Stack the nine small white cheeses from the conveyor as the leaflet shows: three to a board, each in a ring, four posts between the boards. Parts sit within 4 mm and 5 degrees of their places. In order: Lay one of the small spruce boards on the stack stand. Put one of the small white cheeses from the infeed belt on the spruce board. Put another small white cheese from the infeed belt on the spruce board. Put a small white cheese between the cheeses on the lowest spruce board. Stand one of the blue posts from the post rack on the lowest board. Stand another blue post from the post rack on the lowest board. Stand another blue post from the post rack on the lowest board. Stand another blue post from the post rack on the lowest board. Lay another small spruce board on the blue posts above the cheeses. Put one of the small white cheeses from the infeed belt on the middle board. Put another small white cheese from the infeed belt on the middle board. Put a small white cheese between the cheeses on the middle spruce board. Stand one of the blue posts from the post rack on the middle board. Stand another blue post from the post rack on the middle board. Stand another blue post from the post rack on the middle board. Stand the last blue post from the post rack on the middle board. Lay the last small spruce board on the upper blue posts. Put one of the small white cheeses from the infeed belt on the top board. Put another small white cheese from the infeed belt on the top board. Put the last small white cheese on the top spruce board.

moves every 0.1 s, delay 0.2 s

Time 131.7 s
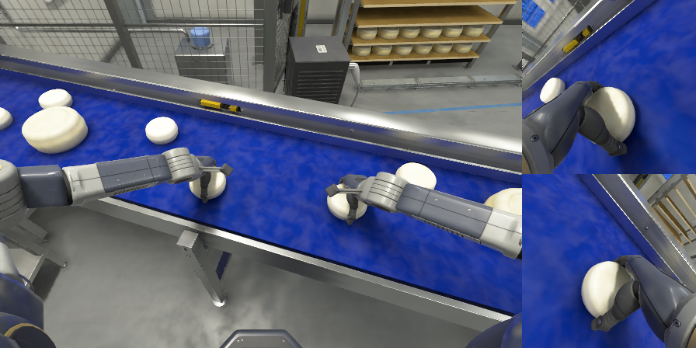C551 R562660350500600497506503600096t515483620i521611621m504608623r488607621l472605602e617581275 L459660368500600497494497400096t515515621i521390620m504391622r487391621l473396602e399575300 E500552

R499499500m500485502 L500499500t500478503i499524506m500513502
R499492499t501524504m500486502e501493503 L500491500i499525507
R499481499e503486503 L499481500
R500471500e504481502 L499471500
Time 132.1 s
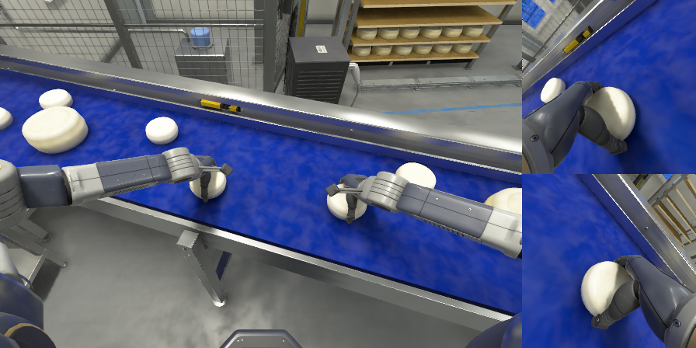C551 R563659350500600496506504600096t515487621i521610621m504606625r488602621l472601604e617581275 L459660368500600497494497400096t516512622i521388620m504392624r487396622l472397603e399575300 E500552

R500466499e503481502 L500466498t497477503r501503501
R500472498t498525504m500488501e503484501 L500471498
R500481499e501489502 L500481499
R499490500e500493503 L500491499
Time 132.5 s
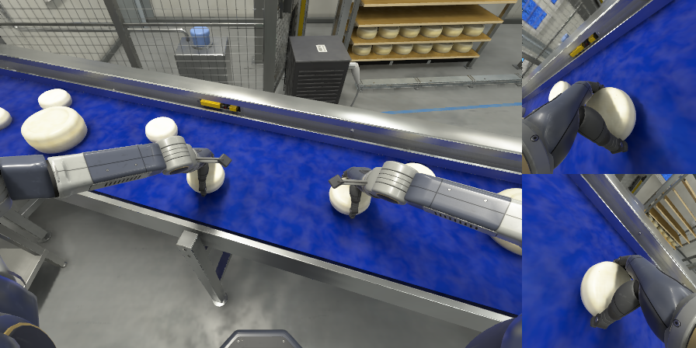C552 R562650349500600496506504600096t517487621i521610622m504606625r488602621l472601604e618574274 L459650367500600497494497400096t517512622i521388621m504392624r487396622l472397603e397569299 E500552

Re499497503 Lt496478503
Li499523506
Rt497524503m501487501
Ri500478506r500496501
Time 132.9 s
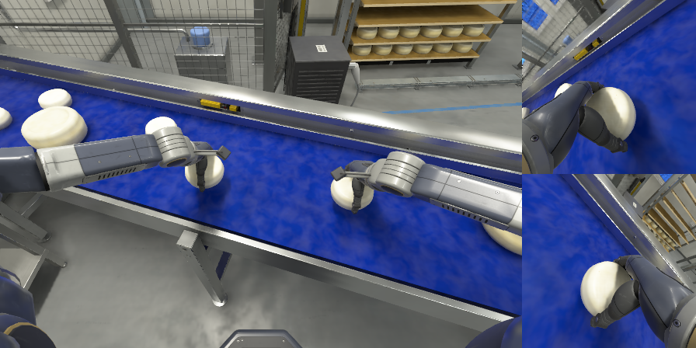C552 R562645349500600496506504600096t516487622i521610621m504606625r488602621l472601604e619570275 L459645367500600496494496400096t517513622i521388621m504392624r487395622l472397603e397566299 E500552

L500497499
R497493496 L500493495t495477502m501513502
R490486493500498500500 L502486487
R482477488500497500500t496522502i499477506m500485501r500494501 L504477477500501500500
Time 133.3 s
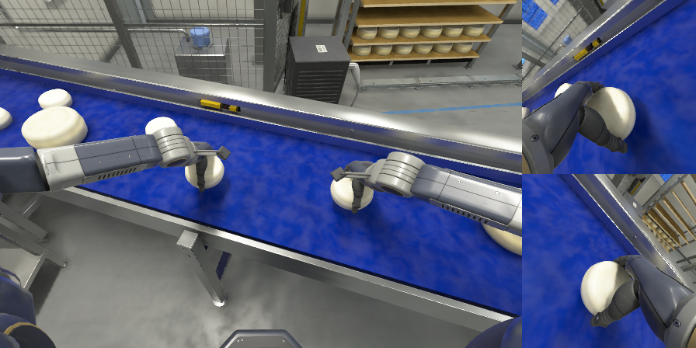C552 R562645349500600496506504600096t516488622i522612621m505607625r488602621l472601604e619571275 L459645367500600496494496400096t516513622i521388621m504391624r487395622l472397603e397566299 E500552

R474468483501497500500e498485508 L506468468e489480493
R470463480501496500500e496482511 L507463463500501500500e490475490
R469462479500495500500e494482514 L508462461t496480502r501506502e492476491
R469463480499495500500t496521502i499475507m500483502r501492502e491482515 L508462461e493477490
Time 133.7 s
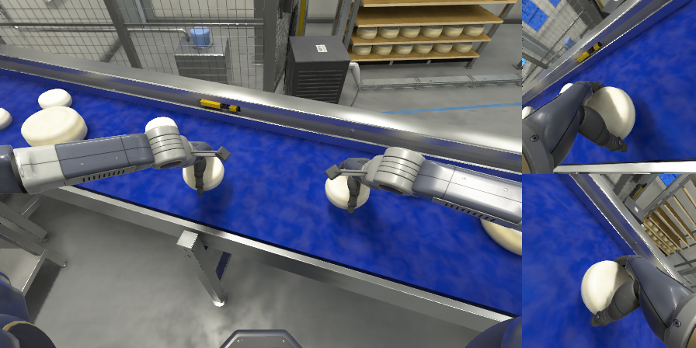C552 R555636345500600497503503600096t516488623i521613620m505609625r487603621l472601604e619567276 L461636358500600497493497400096t516512623i522387620m505390624r487394622l472397603e393561295 E500552

R469463481500496501500e490481517 L508462462500501500500e495475490
R471465482500496501500e489482517 L507465465e495477490
R475469483500496500500t495520502r501493502e488484516 L506469468499501500500e497485492
R480475486500497500500e490487514 L505475474e498499495
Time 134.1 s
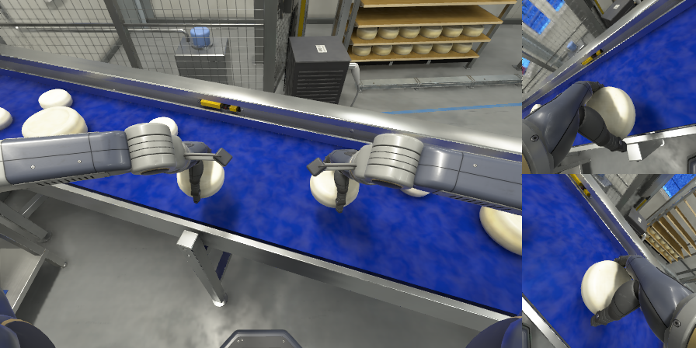C552 R541620336500600497496503600096t516487623i521613620m504609625r488603622l472601604e616558282 L465620342500600497492497400096t516512623i522387620m505390624r488394622l472397603e389550291 E500552

R486483491e492491510 L504483482e497505498
R492490495500499500500 L503490490
L501495496t496481502r501507501
R500497499t494519502r501494501
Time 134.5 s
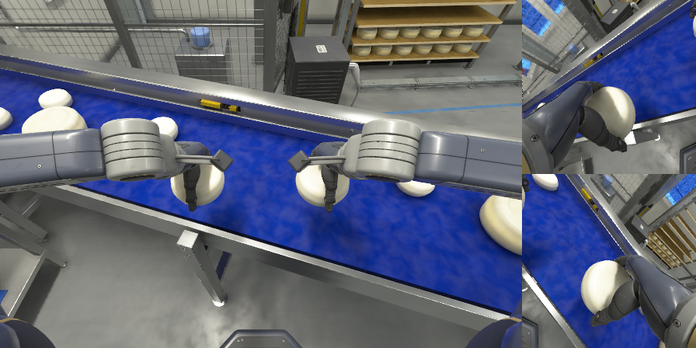C551 R532610331500600497492503600096t516487622i521613620m505609625r488603622l472601604e612553288 L467610331500600497491497400096t516512623i522387620m505390624r488394622l472397603e388547288 E500552

hold
Li498525507
Rt495519502i499473508r501493501 Le500505501
Le500513502
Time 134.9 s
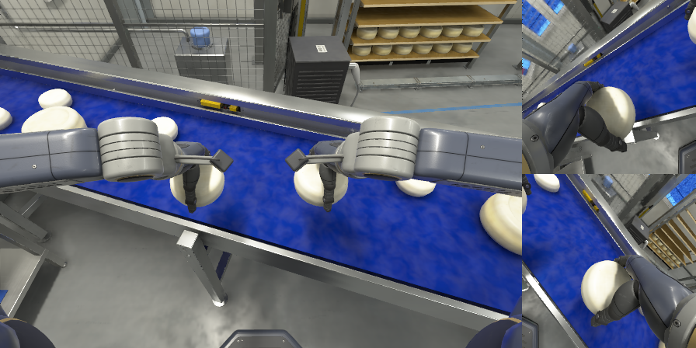C552 R532609330500600497491503600096t515487622i521613620m505609625r488603622l472601604e611552289 L467609330500600496491496400096t516512623i522387620m505390624r488394622l472397603e387547288 E500552

Le500514502
Lt495482502i498526507r501507502
Rt495518502
hold
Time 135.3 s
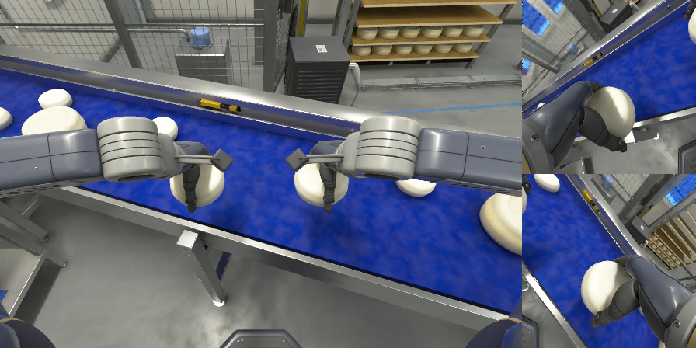C552 R532609331500600497491503600096t515487622i521615620m505608625r488603622l472601604e611552289 L467609330500600496491496400096t516512623i521387620m505390624r488394622l472397603e387551288 E500552

hold
B500501501
Lt496482502i499527507 B502505505
B505513513
